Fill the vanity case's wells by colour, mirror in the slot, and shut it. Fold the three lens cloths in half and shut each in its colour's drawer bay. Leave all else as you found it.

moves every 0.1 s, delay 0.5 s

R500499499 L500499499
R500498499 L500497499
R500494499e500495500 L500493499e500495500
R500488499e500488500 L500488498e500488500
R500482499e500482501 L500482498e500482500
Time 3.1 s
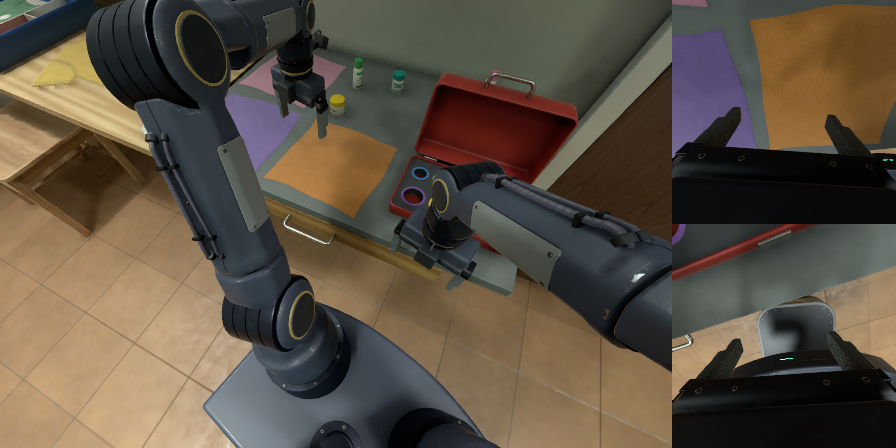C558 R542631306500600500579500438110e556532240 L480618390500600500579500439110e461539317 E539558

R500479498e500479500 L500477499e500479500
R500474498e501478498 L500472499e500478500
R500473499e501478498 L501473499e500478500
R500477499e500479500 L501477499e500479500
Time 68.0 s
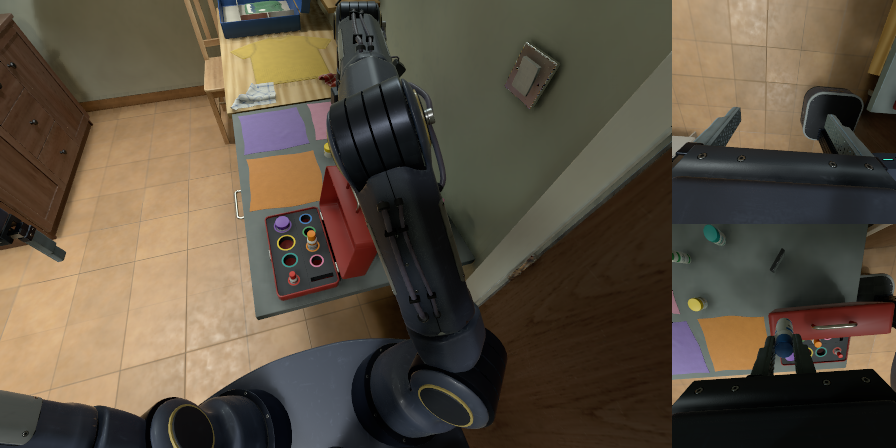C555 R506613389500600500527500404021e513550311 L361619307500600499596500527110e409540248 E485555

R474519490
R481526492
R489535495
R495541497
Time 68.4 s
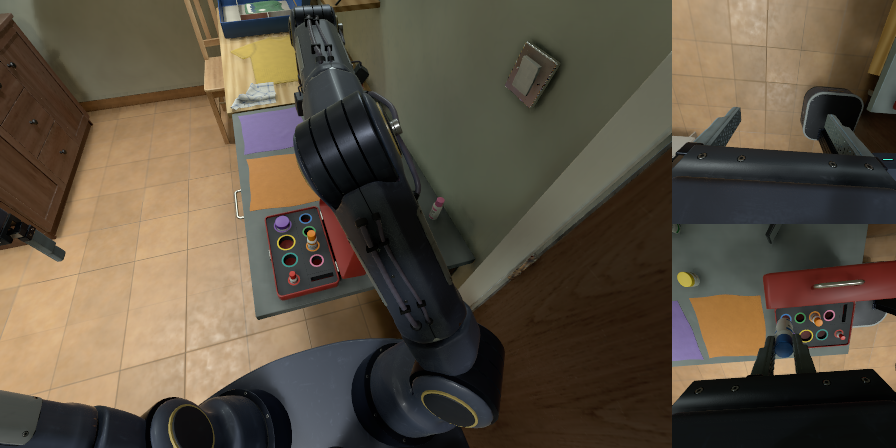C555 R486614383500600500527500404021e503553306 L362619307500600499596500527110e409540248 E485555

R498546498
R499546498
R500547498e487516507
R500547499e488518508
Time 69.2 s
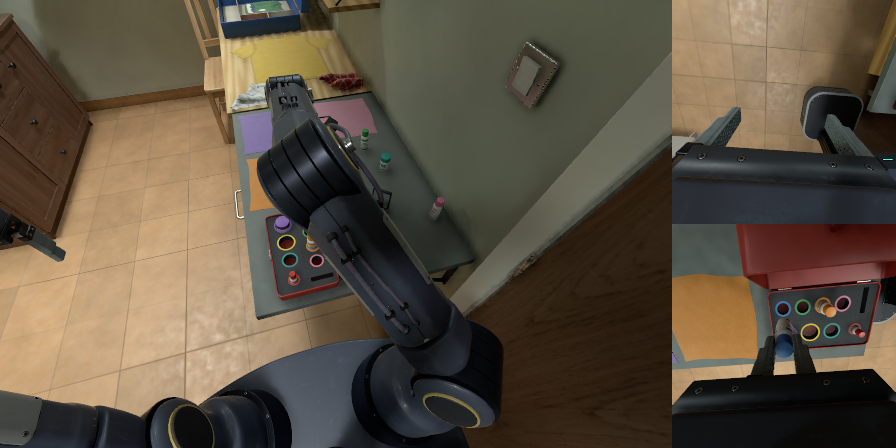C555 R476641380500600500527500404021e495559306 L362619307500600499596500527110e409540248 E485555

R501508500
hold
hold
hold
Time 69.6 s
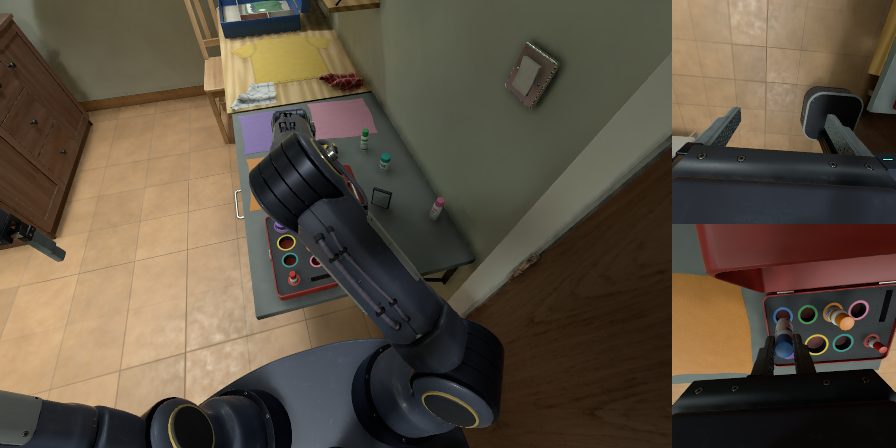C555 R476660380500600500527500404021e490567309 L362619307500600499596500527110e409540248 E485555

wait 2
R502501500
R503503501
R504504502
R503504501
R502505500
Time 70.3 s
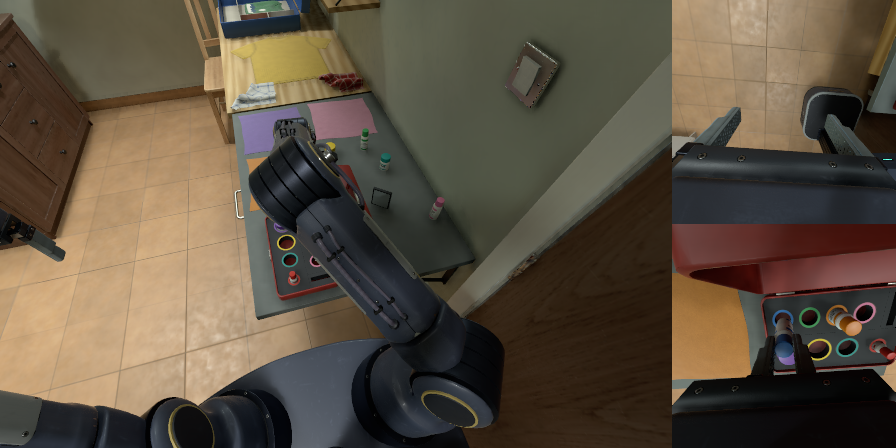C555 R476662380500600500527500404021e490568310 L362619307500600499596500527110e409540248 E485555

R501505500
R501505500
R501505500
R502505499
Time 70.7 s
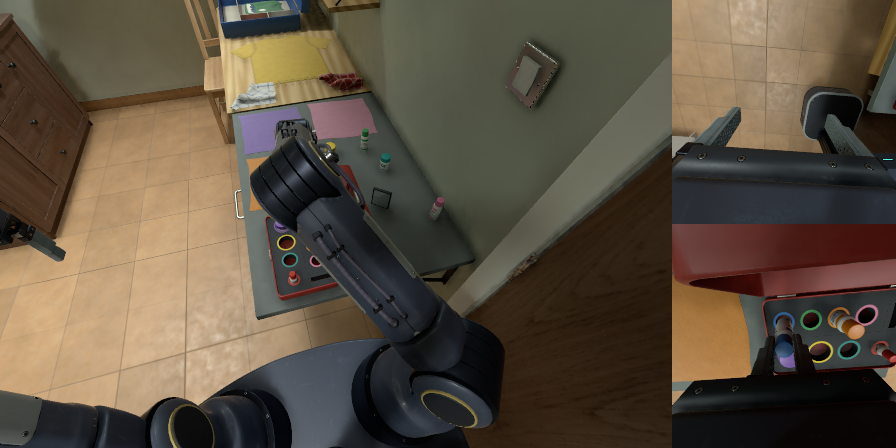C555 R477663381500600500527500404021e490569311 L362619307500600499596500527110e409540248 E485555

R502505499
R501506499
R501506500
R501505500
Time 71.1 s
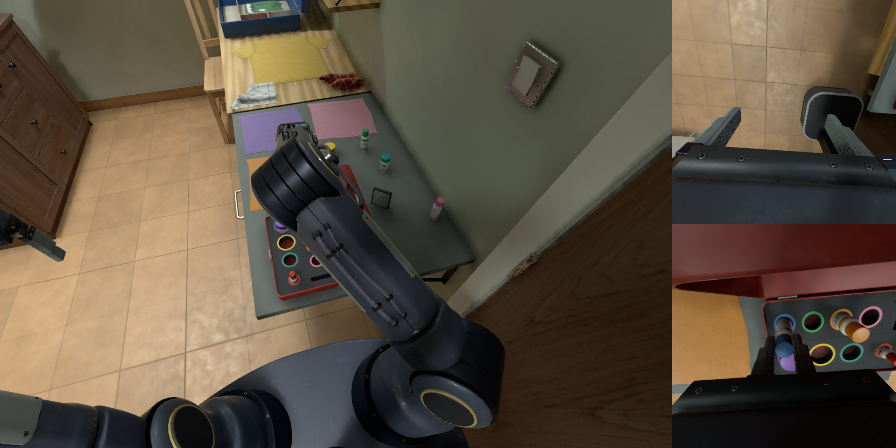C555 R477666381500600500527500404021e490570312 L362619307500600499596500527110e409540248 E485555

R501505500
R500505499
R501505499
R501505499
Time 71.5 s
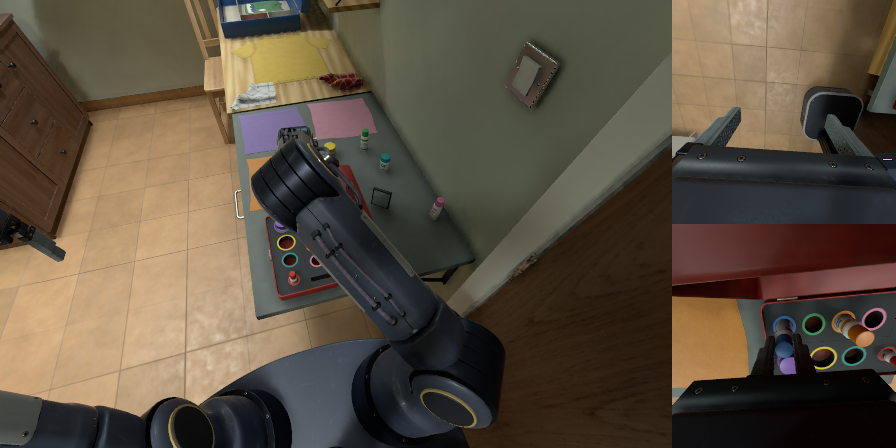C555 R477669381500600500527500404021e489571313 L362619307500600499596500527110e409540248 E485555

R501499499
hold
hold
hold
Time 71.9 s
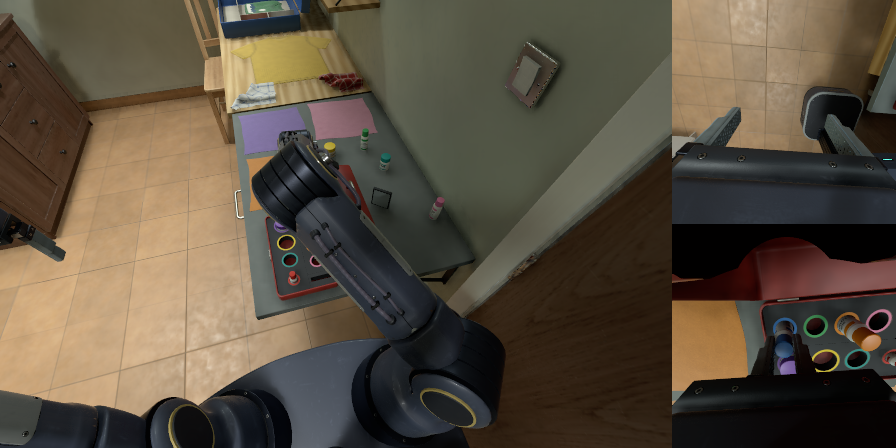C555 R477671381500600500527500404021e489572313 L362619307500600499596500527110e409540248 E485555

hold
hold
R501499499500500500515
R501499499500500500511
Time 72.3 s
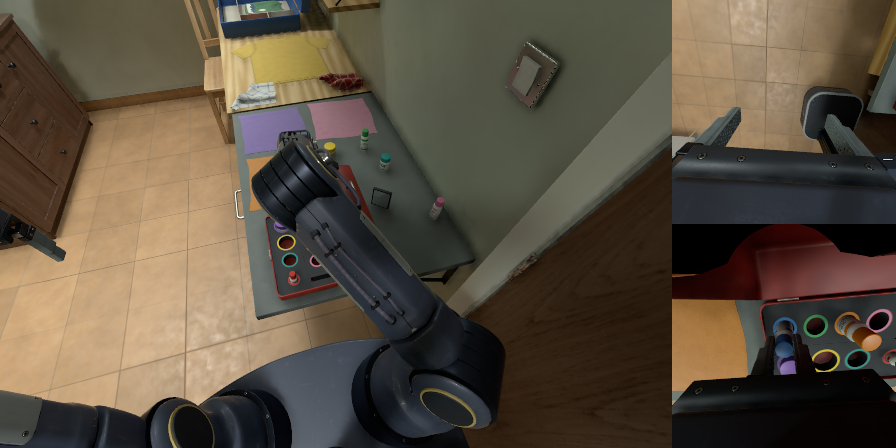C555 R477671381500600500527500404021e489572313 L362619307500600499596500527110e409540248 E485555

hold
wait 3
R501500500
hold
hold
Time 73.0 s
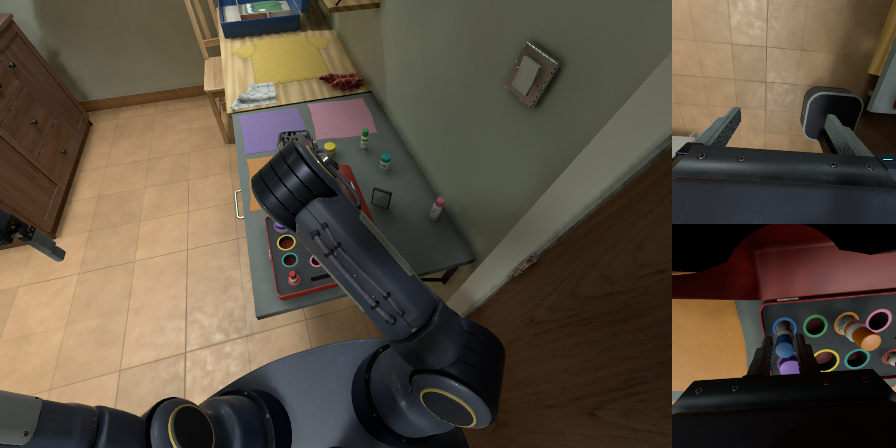C555 R477671381500600500527500404033e489572313 L362619307500600499596500527110e409540248 E485555

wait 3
R502499499
hold
hold
R501497499
R501489499
R501478499
R501466499
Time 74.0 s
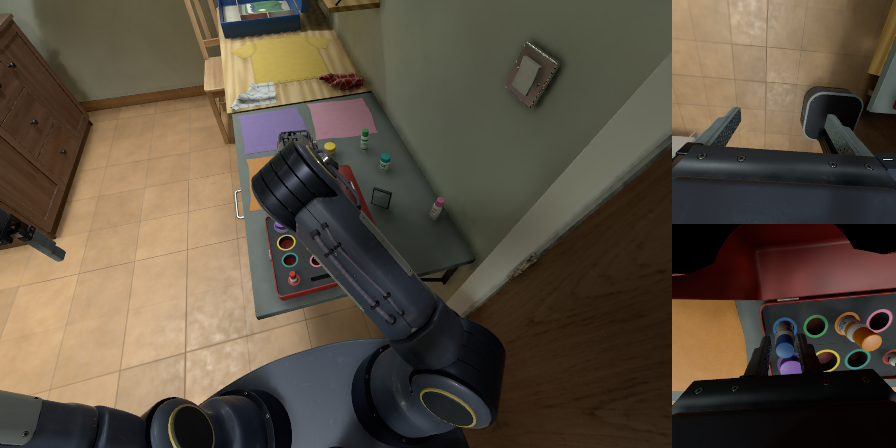C555 R477671381500600500527500404032e489572313 L362619307500600499596500527110e409540248 E485555

R501457499
R502453500500502500500
R502453501500504500500
R504452501500506500500
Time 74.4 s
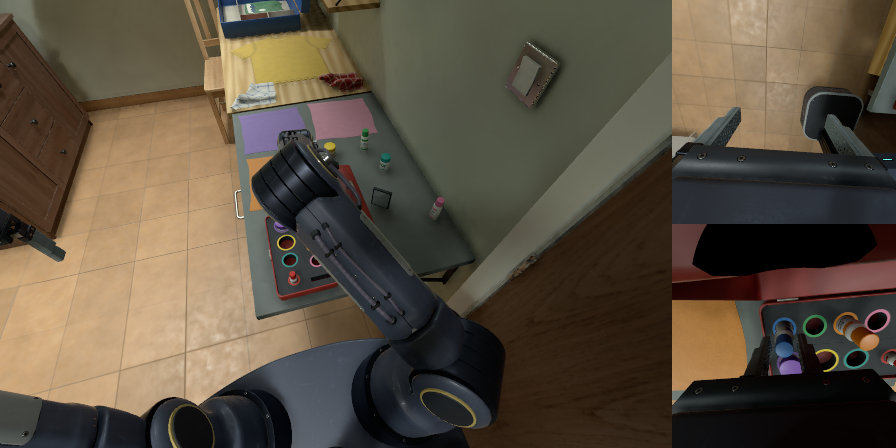C555 R477669381500600500527500404032e489571313 L362619307500600499596500527110e409540248 E485555

R505453499500508500500e506488492
R511459501500508500500
R519468504500509500500
R530481509499509500500
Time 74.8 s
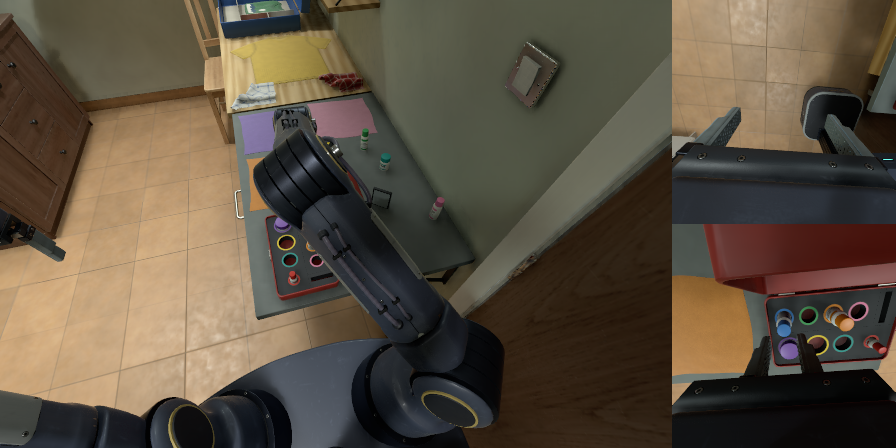C555 R477651381500600500526500403032e493562308 L362619307500600499596500527110e409540248 E485555

R538490511499510500500
R545496513500510500500
R547498513500510500500
R547500513500510500500
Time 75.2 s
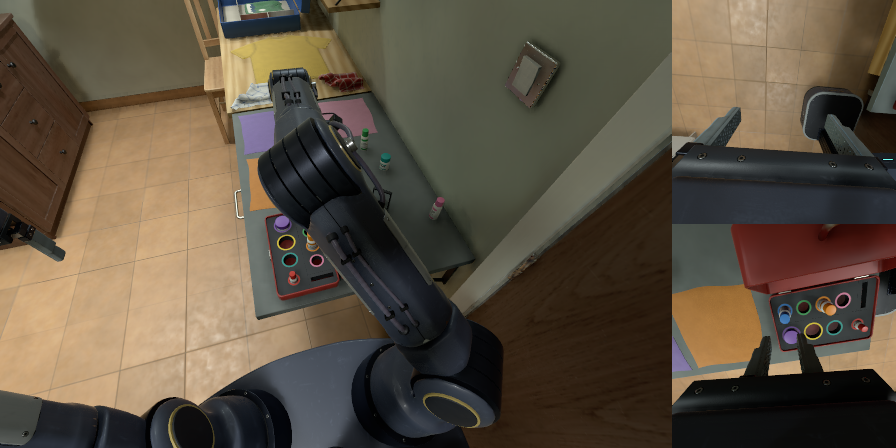C555 R479634381500600501517501401032e496558306 L362619307500600499596500527110e409540248 E485555

R547500514500510500500e514502515
R546500515500510500500e513505516
R546500515500511500500
R545502514500511500500
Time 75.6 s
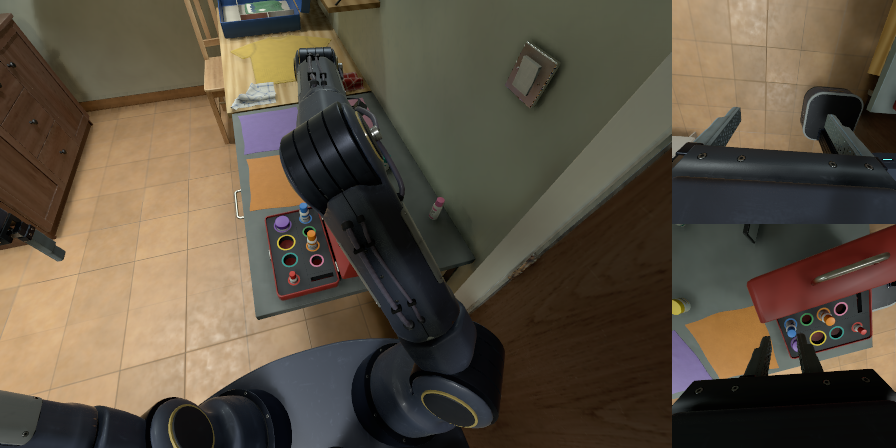C555 R496629387500600500501500400032e504555310 L362619307500600499596500527110e409540248 E485555

R544504512501510500500
R537511510501509500500
R529520507500509500500
R520532504500508500500
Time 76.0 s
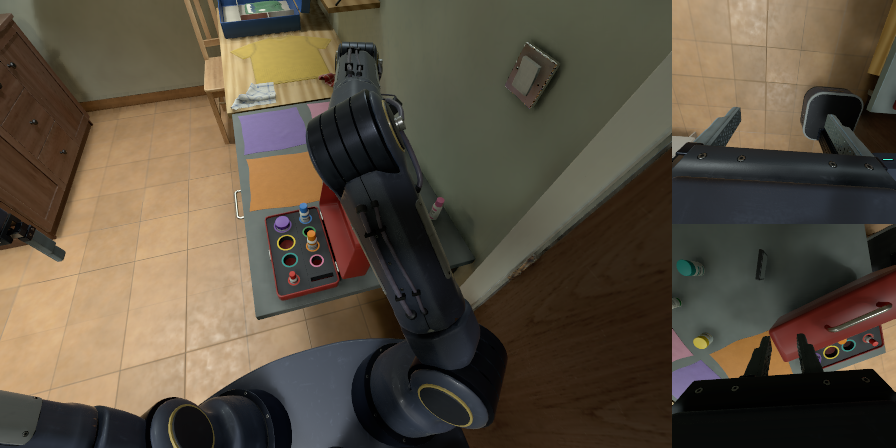C555 R512629392500600500489500401032e508556315 L361619307500600499596500527110e409540248 E485555

R515540503500507500500
R510544501500506500500
R508546500500506500500
R504541499e494519511
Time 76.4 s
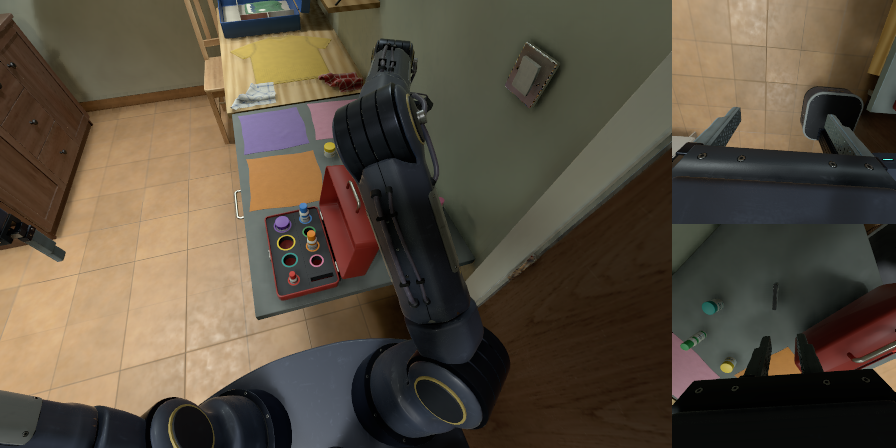C555 R529631398500600500474500403032e515558321 L361619307500600499596500527110e409540248 E485555

R502536499
R501527499
R501519499501500500500
R500510499
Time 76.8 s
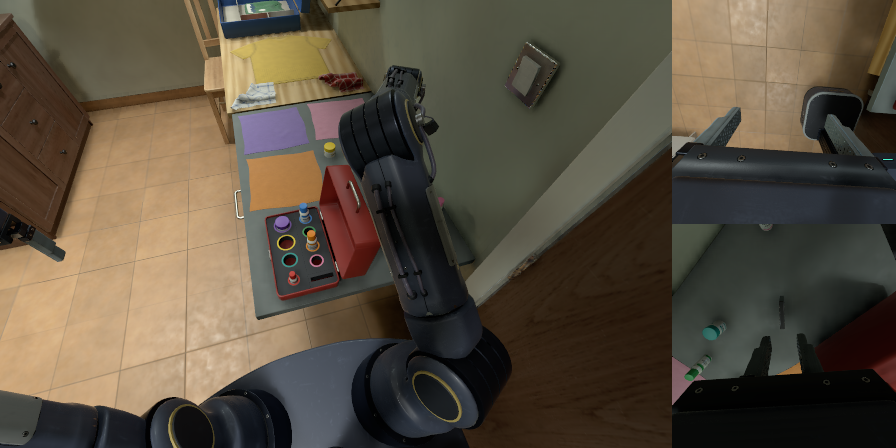C555 R536647400500600500464499407032e516564327 L361619307500600499596500527110e409540248 E485555

hold
hold
R501499500
R501500500
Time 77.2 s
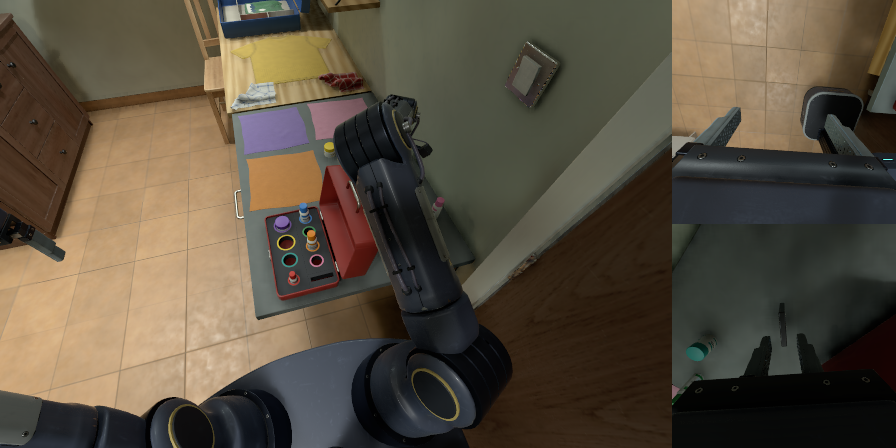C555 R537663400500600500462500408032e514571332 L361619307500600499596500527110e409540248 E485555

R501504500
R501509499500501500500
R501514499
R501517499500501500500
R501519500500501500500
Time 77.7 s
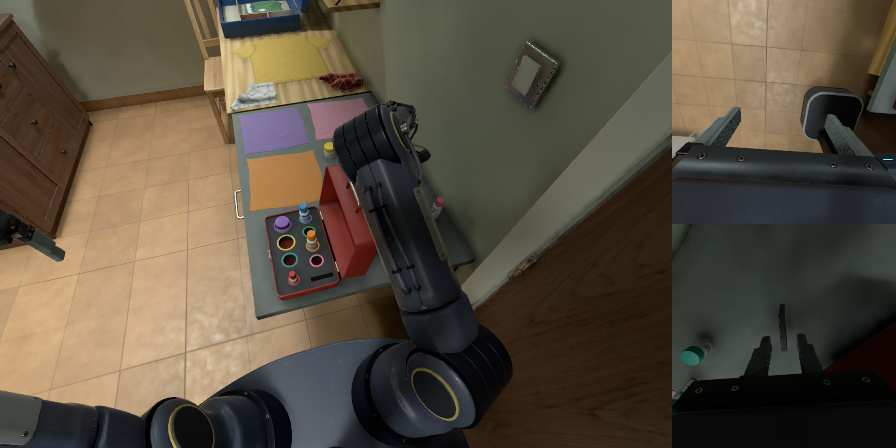C555 R536665400500600500462500408032e514572332 L361619307500600499596500527110e409540248 E485555

R501517501
R500513500500501500500
R500508500
R500504500
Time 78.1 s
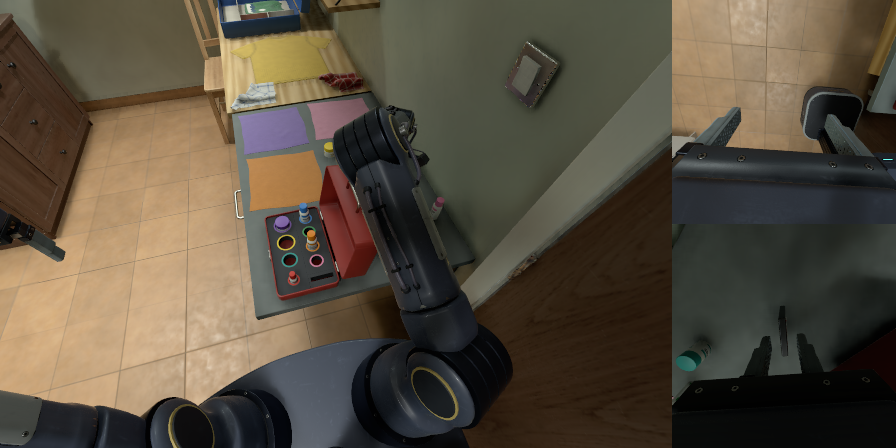C555 R536670400500600500461500408032e514574334 L361619307500600499596500527110e409540248 E485555

hold
hold
R500499499500500500468
hold
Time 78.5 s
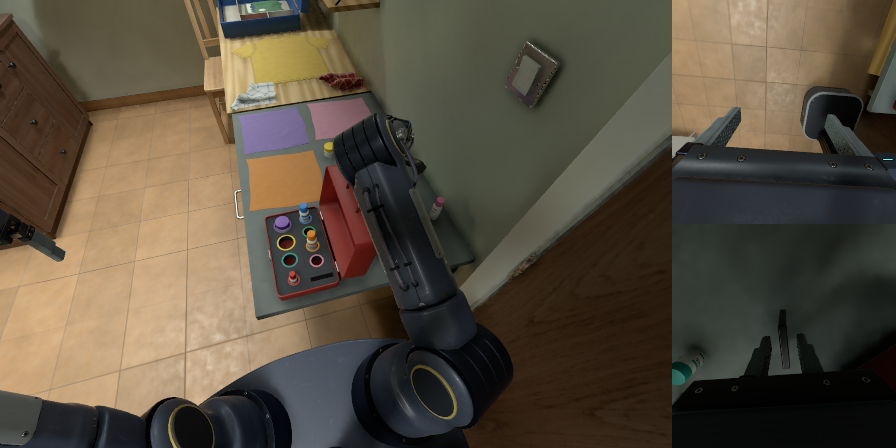C555 R536676400500600500459500409032e514578336 L361619307500600499596500527110e409540248 E485555

hold
hold
hold
hold
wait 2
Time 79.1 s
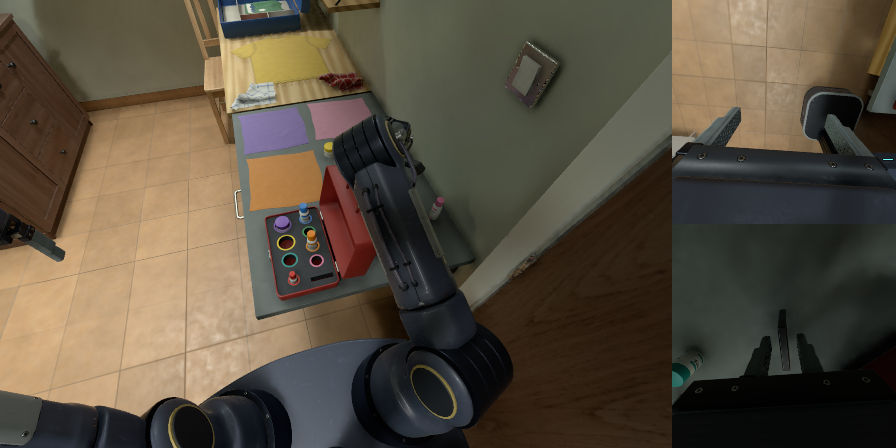C555 R536677400500600500459500409032e514578336 L361619307500600499596500527110e409540248 E485555

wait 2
R501489499
R502478500
R501465500
R500458499
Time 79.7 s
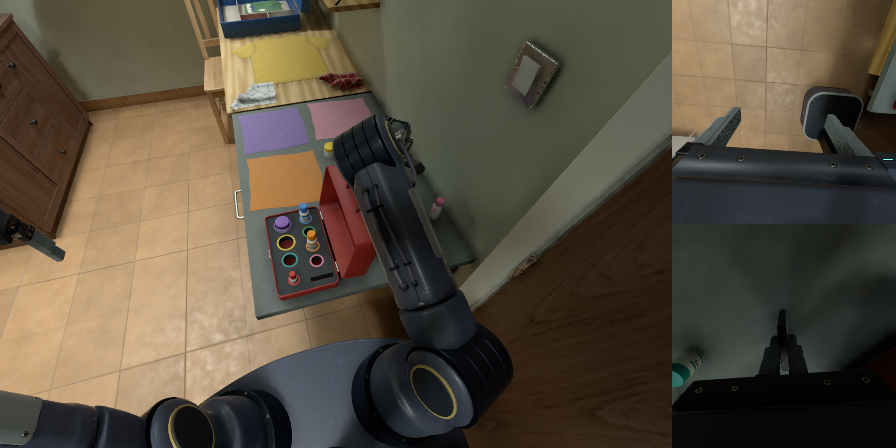C555 R536677400500600500459500409009e514578336 L361619307500600499596500527110e409540248 E485555

R499451498e499479486
R499450496e499480486
R499450495500499500500e500479485
R498453494500498500500e502480485
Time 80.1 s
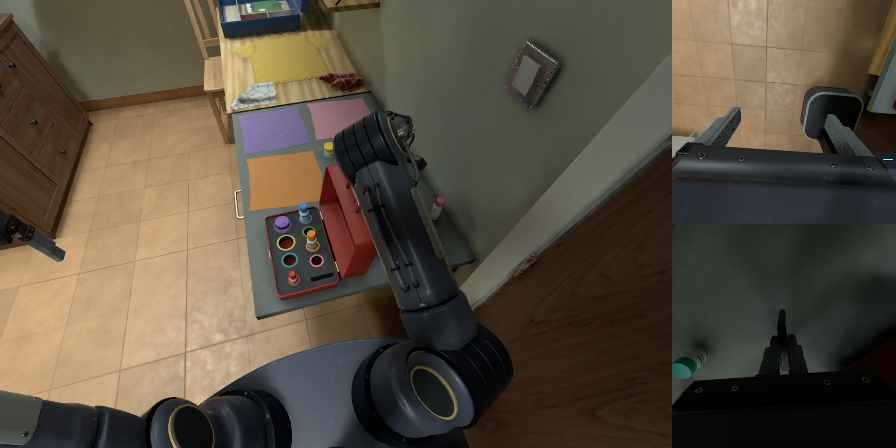C555 R536669400500600500459500409009e514574334 L361619307500600499596500527110e409540248 E485555

R497454492500496500500e503480484
R496455489500494500500e503481482
R495454486500493500500e503480481
R494456484500493500500e502481480
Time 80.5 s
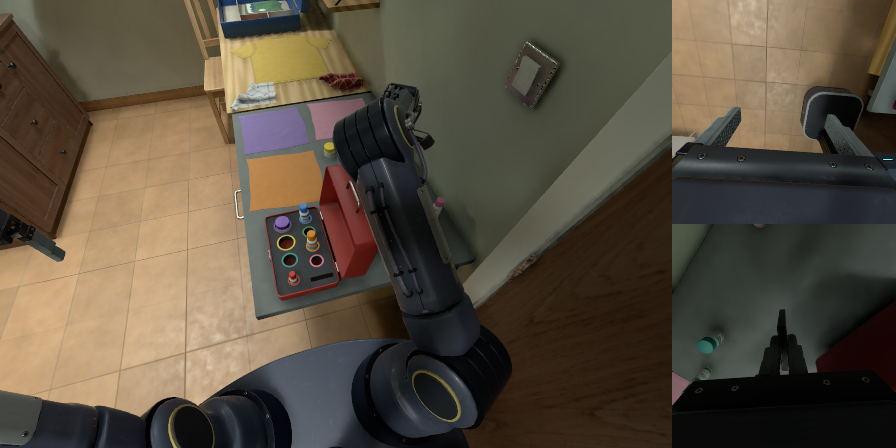C555 R536652400500600500459500409009e514567329 L361619307500600499596500527110e409540248 E485555

R492459482500493500500
R489465480499493500500
R484472476499492500500
R480481472500491500500
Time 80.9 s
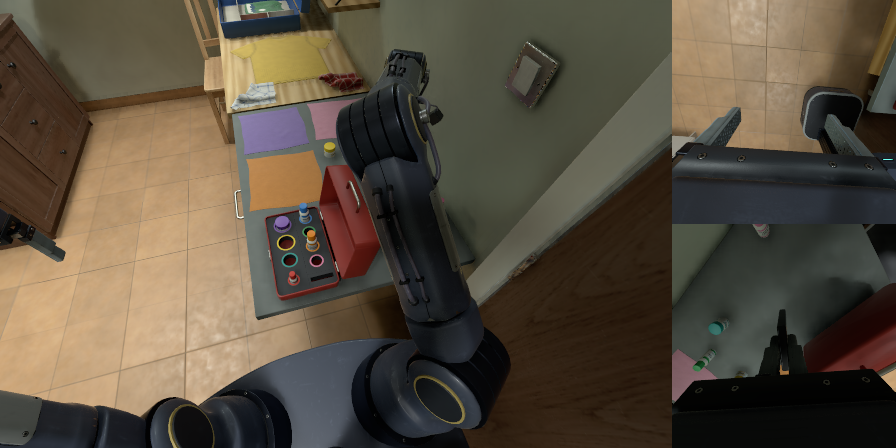C555 R534633396500600501465501406009e515558322 L361619307500600499596500527110e409540248 E485555

R477489468500491500500
R476495465500491500500
R474499463500491500500
R473500461500490500500
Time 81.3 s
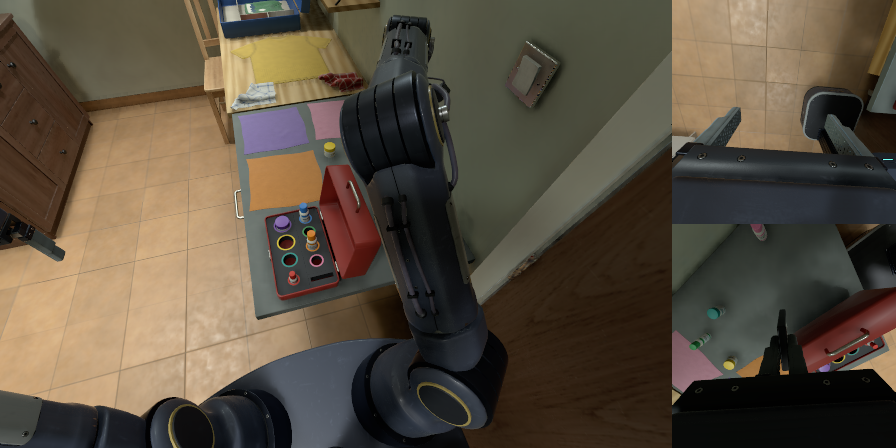C555 R529616388500600500477500403009e516548310 L361619307500600499596500527110e409540248 E485555

R472500461499490500500e495490465
R472499460499491500500e495491466
R472499461499491500500
R473500460500491500500
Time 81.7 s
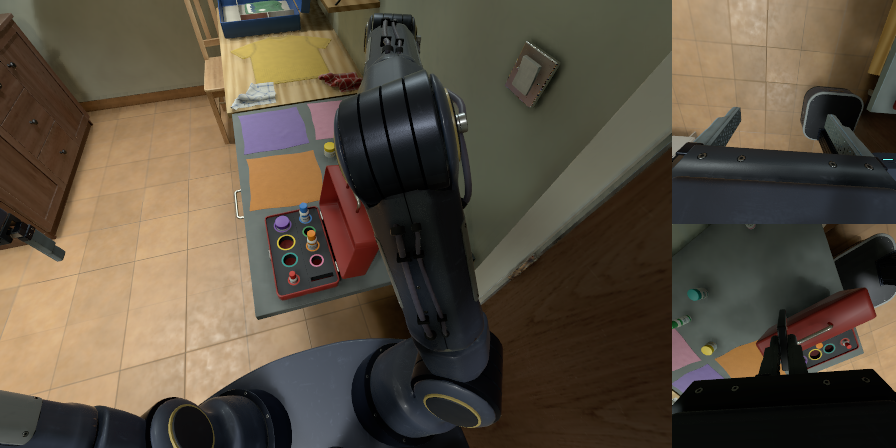C555 R520613376500600501488501401009e515542299 L361619307500600499596500527110e409540248 E485555

R473501460500491500500
R473502462500491500500
R476508467499491500500
R481517473499492501500
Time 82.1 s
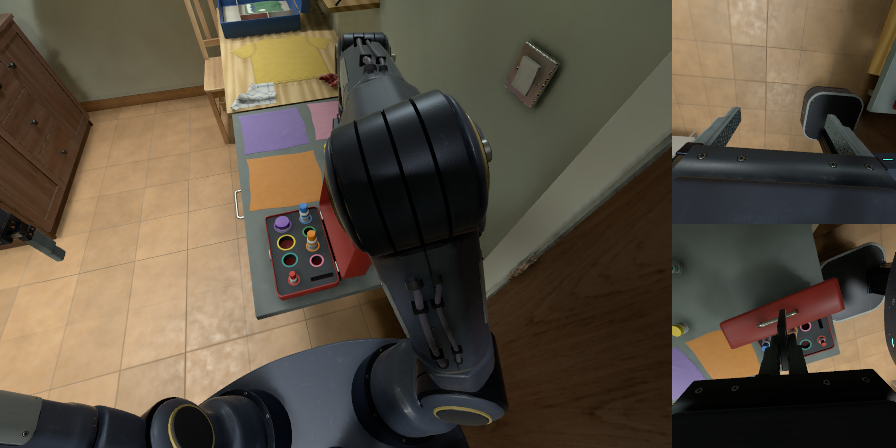C555 R507613358500600501503501400009e514537281 L361619307500600499596500527110e409540248 E485555

R488527479500494501500
R493535484500496500500
R496541489500496500500
R498544492500497500500
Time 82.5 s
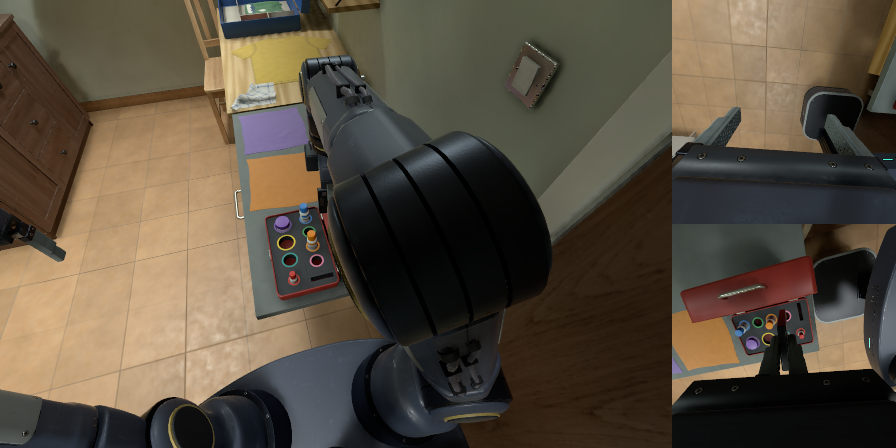C555 R496615343500600501516501401009e515535269 L361619307500600499596500527110e409540249 E485555

R501545493500497501500
R502546492500497501500e483510513
R502546494500497501500
R502544497
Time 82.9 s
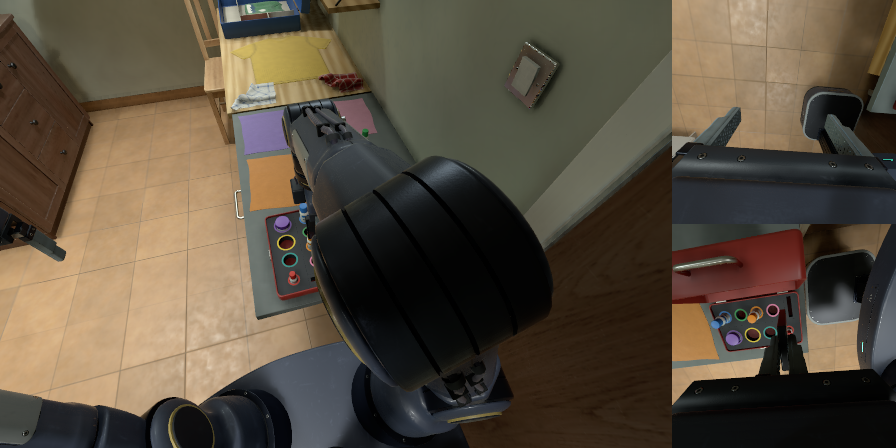C555 R492629336500600500523500403009e511537267 L361619307500600499596500527110e409540249 E485555

R503542499
R502537499
R501527499501500500500
R500519498
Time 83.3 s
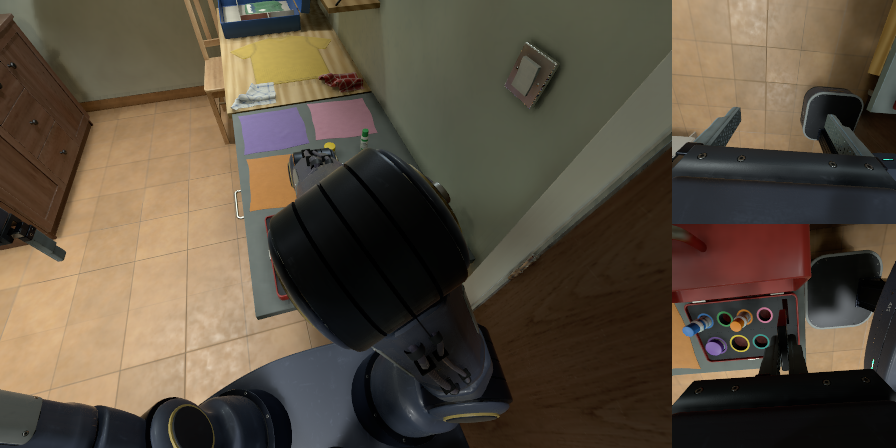C555 R492646333500600500527500404009e507539271 L361619307500600499596500527110e409540248 E485555

R500508499
R501502499
hold
hold
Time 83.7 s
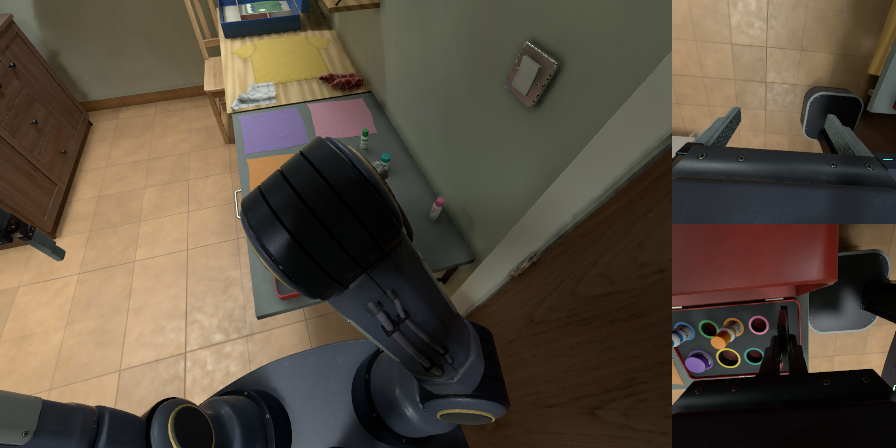C555 R492664333500600500528500404009e498545282 L362619307500600499596500527110e409540248 E485555

R501500500
R500503500
R499505500
R499505499
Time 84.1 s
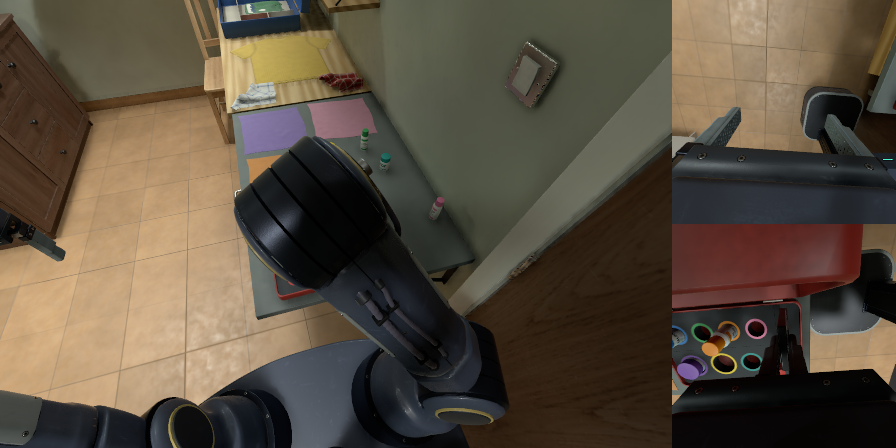C555 R492666333500600501528501404009e498546283 L362619307500600499596500527110e409540248 E485555

R500505499
R501505499
R502505500
R501505500
R501506499
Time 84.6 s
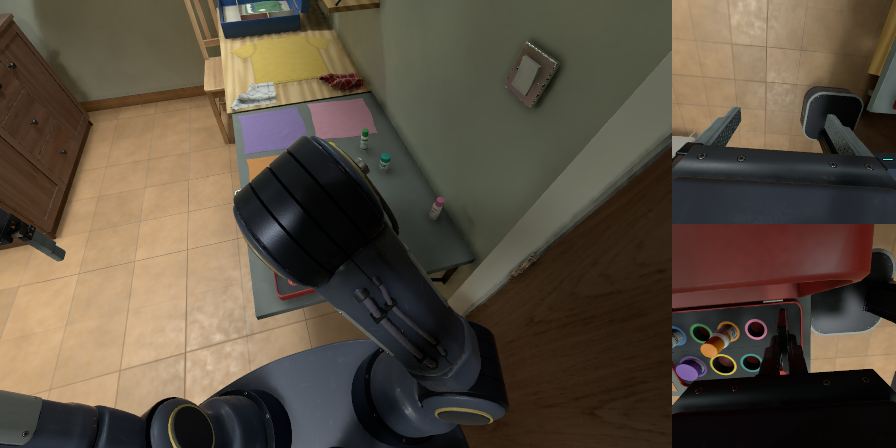C555 R491667333500600501528501404009e497547284 L362619307500600499596500527110e409540248 E485555

R501499500500500500500
hold
hold
hold
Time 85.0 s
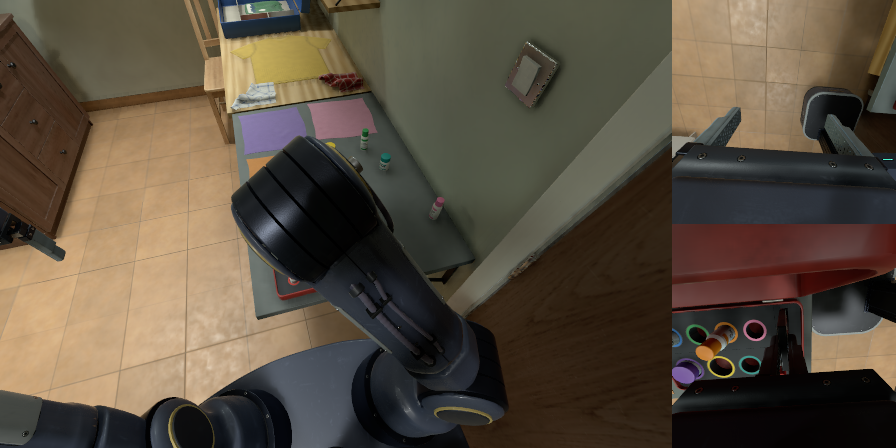C555 R491669333500600501528501404009e496548285 L362619307500600499596500527110e409540248 E485555

hold
hold
hold
R500499499
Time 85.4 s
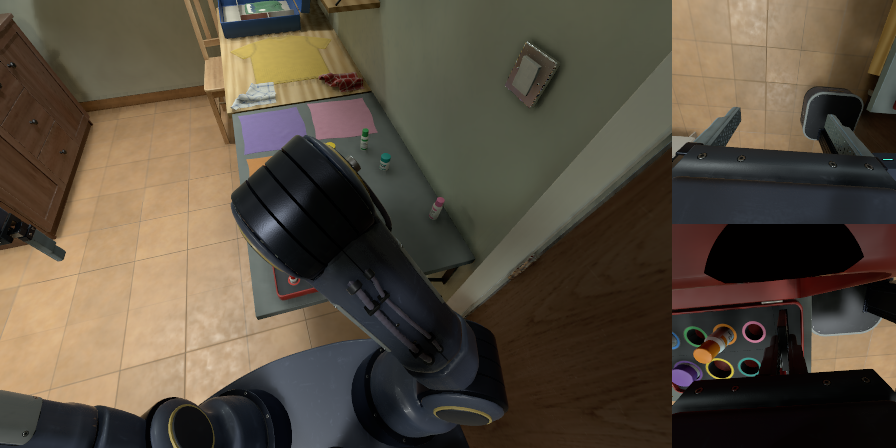C555 R491670333500600500528500404009e496548286 L362619307500600499596500527110e409540248 E485555

R500498499
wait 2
R501501499
R501503499
R501505499
R501506499
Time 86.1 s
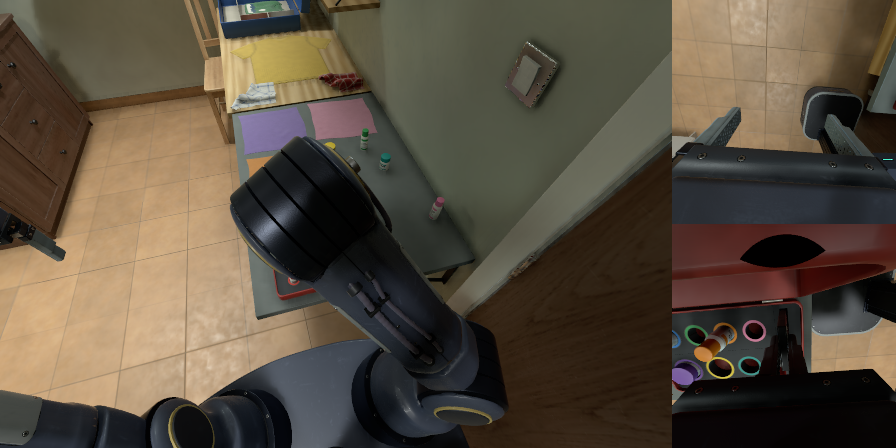C555 R491670333500600500528500404009e496548285 L362619307500600499596500527110e409540248 E485555

R501506499
R501505499
R501505499
R501505499
R501505500
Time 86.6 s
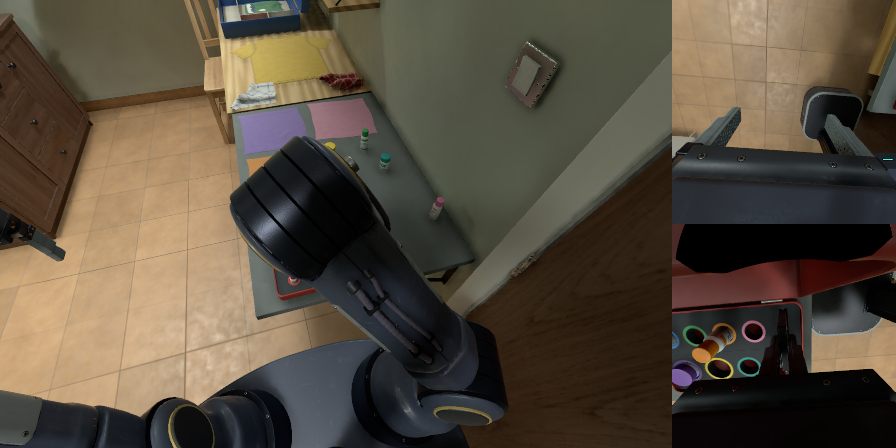C555 R491671333500600500528500404009e495549287 L362619307500600499596500527110e409540248 E485555

R501505500
R501505500
R501499499
hold
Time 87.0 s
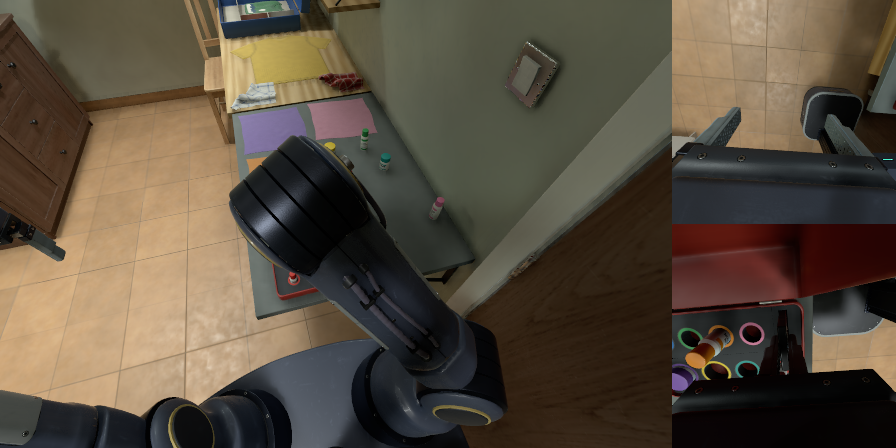C555 R491673332500600500528500404009e494550288 L362619307500600499596500527110e409540248 E485555

hold
hold
hold
hold
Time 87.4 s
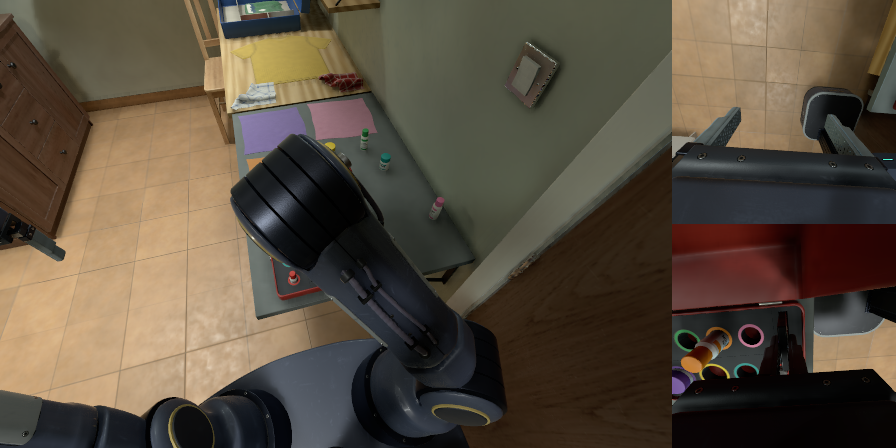C555 R491675333500600500528500404009e494551289 L362619307500600499596500527110e409540248 E485555

R501500500500500501514
R501500500500500501513
hold
hold
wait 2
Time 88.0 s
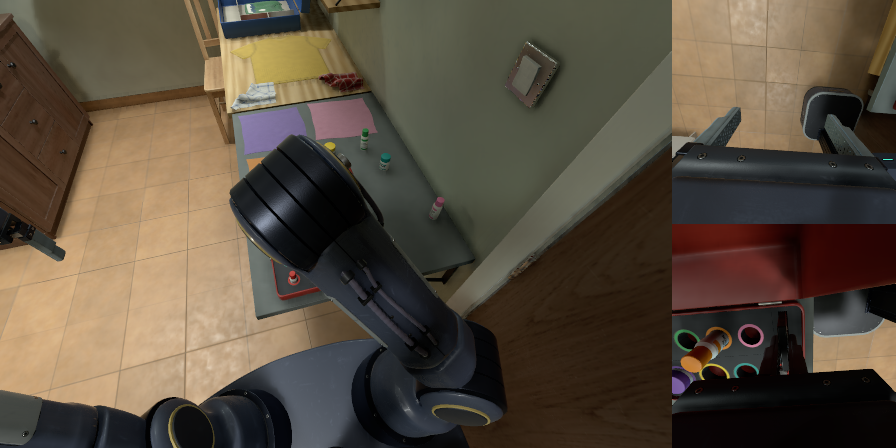C555 R491675332500600500528500404009e494551289 L362619307500600499596500527110e409540248 E485555

R501499499
hold
hold
hold
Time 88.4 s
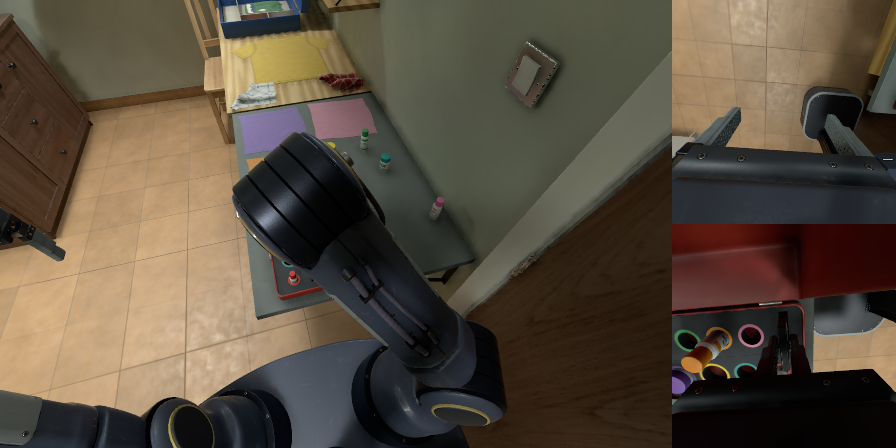C555 R491675333500600500528500404021e494550289 L362619307500600499596500527110e409540248 E485555

R501489499
R501478499
R501464499
R501457500
R500452502501499499500
R500452503501500498500
R501453504500500497500
